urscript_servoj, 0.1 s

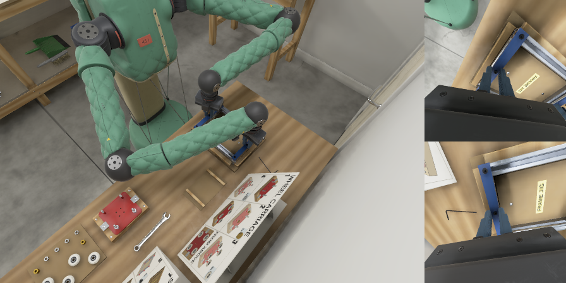R joints 76 31 -71 98 79 -103 154, 797 -67 71, 0 0 -100, -100 -1 0, 16. L joints 90 25 -90 120 -90 90 -155, 576 -65 70, 0 0 -100, 94 33 0, 16. Torso joints 595. Base. Camera 1018 -549 974, -32 37 -87, 74 67 2
servoj([1.3228, 0.5374, -1.2307, 1.7190, 1.3725, -1.8027, 2.6795]) # right
rq_move(217) # right
servoj([1.5755, 0.4338, -1.5757, 2.1025, -1.5784, 1.5654, -2.7023]) # left
rq_move(217) # left
set_torso([0.595])
set_base([0.000, 0.000, 0.0000])

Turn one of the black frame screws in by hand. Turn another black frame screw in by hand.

servoj([1.3277, 0.5385, -1.2386, 1.7188, 1.3776, -1.7959, 2.4892]) # right
rq_move(204) # right
servoj([1.5729, 0.4353, -1.5739, 2.1033, -1.5792, 1.5678, -2.5111]) # left
rq_move(204) # left
